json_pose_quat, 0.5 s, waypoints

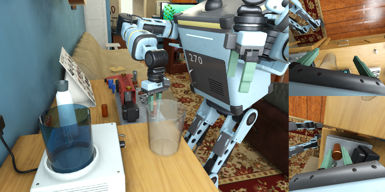R 378 33 113, 1 0 -100, 98 20 0, 28. L 326 364 332, 1 0 -100, 57 82 0, 110. Base. Camera 757 692 496, -41 -82 -40, -90 44 1
{"right": {"position": [0.378, 0.033, 0.113], "rotation": [0.003, 0.631, 0.776, 0.001], "gripper": 0.028}, "left": {"position": [0.326, 0.364, 0.332], "rotation": [0.003, 0.300, 0.954, 0.000], "gripper": 0.110}, "base": [0.000, 0.000, 0.000]}

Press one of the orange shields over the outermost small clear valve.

{"right": {"position": [0.379, 0.032, 0.106], "rotation": [0.000, 0.839, 0.544, 0.000], "gripper": 0.022}, "left": {"position": [0.327, 0.364, 0.332]}}
